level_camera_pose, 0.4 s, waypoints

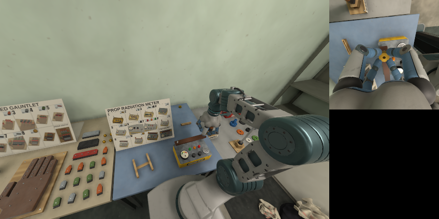R 250 552 403, 0 100 0, -58 0 -82, 24, tips 0 -22 157, 22 0 157, 0 22 157, -22 0 157. Base. Camera 723, 0 68 74, 100 0 0
R562638351500600500442500418024t500500500i500500500m500500500r500500500 B500500500

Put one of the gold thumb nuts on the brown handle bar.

R562639351500600500442500419010t500506497i491500496m500490496r510500496
